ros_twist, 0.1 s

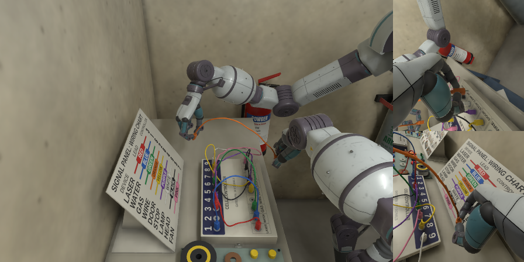R 764 -104 154, -14 12 -98, 65 76 0, 1, tips 24 43 132, 27 72 135, 9 56 78. L 484 39 159, 41 -15 -90, 33 94 0, 1, tips 23 -42 133, 27 -71 136, 8 -56 78. Base. Camera 703 747 761, 5 -83 -56, -100 -4 -3

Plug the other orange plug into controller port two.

right_twist: {linear: {x: -0.006, y: 0.232, z: -0.003}, angular: {x: 0.25, y: 0.26, z: -0.22}}
right_gripper: {position: 0.000}
right_thumb: {thumb_x: 0.000, thumb_y: 0.000, thumb_z: 0.000}
right_index: {index_x: 0.000, index_y: 0.000, index_z: 0.000}
right_middle: {middle_x: 0.000, middle_y: 0.000, middle_z: 0.000}
left_twist: {linear: {x: 0.006, y: 0.087, z: 0.002}, angular: {x: -0.07, y: -0.17, z: -0.03}}
left_gripper: {position: 0.000}
left_thumb: {thumb_x: 0.000, thumb_y: 0.000, thumb_z: 0.000}
left_index: {index_x: 0.000, index_y: 0.000, index_z: 0.000}
left_middle: {middle_x: 0.000, middle_y: 0.000, middle_z: 0.000}
cmd_vel: {linear: {x: 0.000, y: 0.000}, angular: {z: 0.00}}
